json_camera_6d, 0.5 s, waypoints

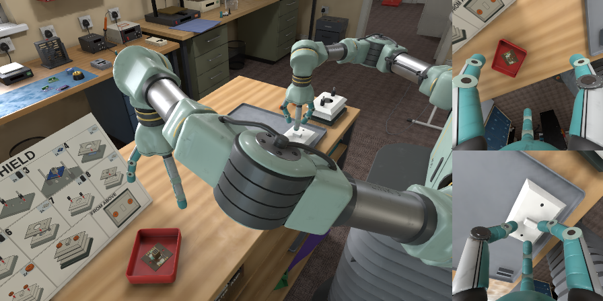R 246 -99 1033, 5 78 62, 76 38 -53, 39, tips 0 -28 146, 24 14 146, -24 13 147. L -123 57 634, 5 78 62, 54 -55 64, 142, tips 0 82 147, 71 -41 147, -71 -41 147. Base. Camera 655, -5 -78 -62
{"right": {"position": [0.246, -0.099, 1.033], "rotation": [0.648, -0.498, 0.576, 0.760, 0.376, -0.530], "gripper": 0.039, "thumb": [0.000, -0.028, 0.146], "index": [0.024, 0.014, 0.146], "middle": [-0.024, 0.013, 0.147]}, "left": {"position": [-0.123, 0.057, 0.634], "rotation": [-0.839, -0.306, 0.450, 0.542, -0.545, 0.639], "gripper": 0.142, "thumb": [0.000, 0.082, 0.147], "index": [0.071, -0.041, 0.147], "middle": [-0.071, -0.041, 0.147]}, "base": [0.000, 0.000, 0.000]}

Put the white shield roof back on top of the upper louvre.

{"right": {"position": [0.248, -0.068, 1.058], "rotation": [0.647, -0.499, 0.577, 0.761, 0.375, -0.529], "gripper": 0.039, "thumb": [0.000, -0.028, 0.146], "index": [0.023, 0.013, 0.146], "middle": [-0.024, 0.014, 0.147]}, "left": {"position": [-0.123, 0.057, 0.634], "rotation": [-0.839, -0.306, 0.450, 0.542, -0.546, 0.639], "gripper": 0.142, "thumb": [0.000, 0.082, 0.147], "index": [0.071, -0.041, 0.147], "middle": [-0.071, -0.041, 0.147]}, "base": [0.000, 0.000, 0.000]}
